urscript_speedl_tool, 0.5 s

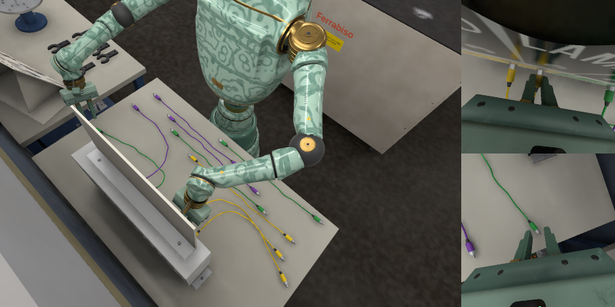R -455 905 641, 14 90 -41, -78 -15 -61, 25. L -68 899 244, -27 91 -31, -74 1 67, 12. Base. Camera 982, 8 87 49, 100 -9 0

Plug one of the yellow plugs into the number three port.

speedl(in_tool([0.000, 0.000, 0.000, 0.00, 0.00, 0.00]), a=5) # right
rq_move(198) # right
speedl(in_tool([-0.002, 0.000, 0.000, 0.00, 0.00, 0.00]), a=5) # left
rq_move(191) # left
set_base([0.000, 0.000, 0.000])
